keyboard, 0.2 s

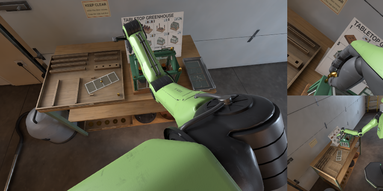R -81 545 614, 0 100 0, -19 0 98, 8, tips 15 35 124, 24 59 125, 6 57 125, -10 43 56. Base. Camera 756, 0 87 49, 100 0 0

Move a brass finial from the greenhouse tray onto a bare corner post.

> d2 f8 x8
